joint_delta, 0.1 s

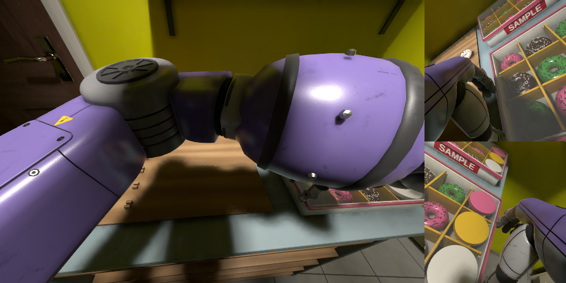R joints 116 112 -74 118 -91 56 -166, 408 -482 49, 1 2 -100, 100 -10 1, 91, tips 11 -5 124, 22 102 125, 4 102 125, -13 102 122. L joints 136 -19 -86 96 65 -111 117, 391 -203 53, 1 3 -100, -99 -14 -1, 60, tips 6 -10 124, 19 -86 125, 6 -85 125, -10 -41 64. Torso joints 233. Base. Camera 221 -6 323, 76 -5 -65, -7 -100 0

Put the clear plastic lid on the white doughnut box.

R500498503508507504500501t511500501i507499500m500500500r500500500 L503495503494496507495499t509500500i505502500m500501500r500500500
